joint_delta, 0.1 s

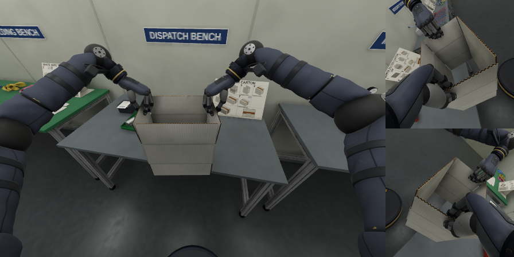R joints 101 30 -85 72 128 -83 -50, 548 -80 1133, -9 0 -100, -10 99 1, 0, tips 16 40 124, 20 53 125, 5 53 125, -12 53 121, -27 51 109. L joints 92 41 -71 69 118 -92 -47, 567 201 1123, -13 -1 -99, -10 99 1, 0, tips 16 -38 124, 20 -51 125, 4 -52 125, -12 -53 122, -28 -52 109. Torso joints 695. Base. Head 0 41. Camera 129 2 1415, 75 0 -66, 0 -100 0

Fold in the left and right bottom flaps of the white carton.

R499498499495499500500500t503526487i500488495m500491495r500497499l501498499 L500497499495499501501501t503472486i499516493m500504498r500504498l500502499 B460499535
